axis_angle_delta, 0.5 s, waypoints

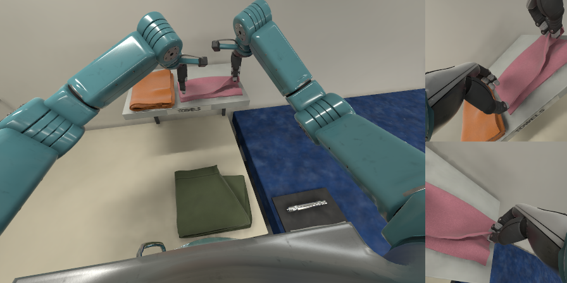R 640 -171 380, 3 -1 -100, 98 -21 3, 0, tips 16 38 126, 22 52 126, 5 51 125. L 602 24 387, 14 -1 -99, -99 5 -14, 46, tips 16 -16 124, 21 -77 125, 4 -77 125. Base. Head -8 52. Camera 107 -10 682, 61 -8 -79, -14 -99 0

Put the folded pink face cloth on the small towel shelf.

right position: -1.9 0.4 1.2; rotation: -0.14 -0.93 0.33 11.8; thumb: 0.1 2.4 -1.0; index: -0.3 -1.6 -0.7; middle: 0.0 -0.7 -0.4
left position: 0.0 0.0 0.0; gripper: 4.6; thumb: 0.0 0.0 0.0; index: 0.0 0.0 0.0; middle: 0.0 0.0 0.0
